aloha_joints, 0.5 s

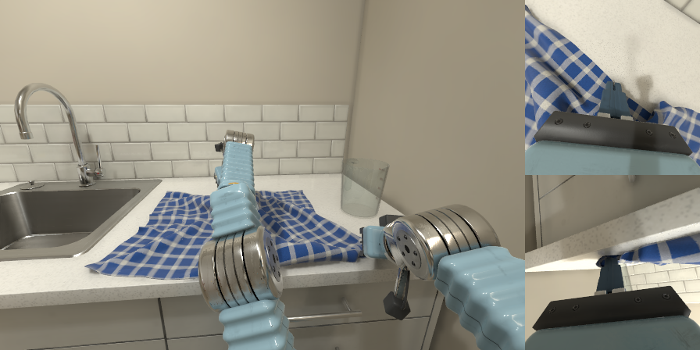R joints -63 55 38 48 -46 52 19, 244 472 931, 22 79 -58, -96 27 0, 0. L joints -8 -16 -84 53 -32 71 -158, -69 787 932, -17 58 -80, 94 33 4, 2. Torso joints 254. Camera -21 95 1203, 9 95 -29, 100 -9 0
[-0.137, -0.279, -1.468, 0.930, -0.558, 1.239, -2.759, 0.02, -1.092, 0.959, 0.663, 0.840, -0.810, 0.901, 0.334, 0.00, 0.254]

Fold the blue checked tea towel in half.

[-0.294, -0.276, -1.659, 1.016, -0.762, 0.862, -2.610, 0.34, -1.093, 0.965, 0.662, 0.837, -0.808, 0.910, 0.332, 0.00, 0.253]
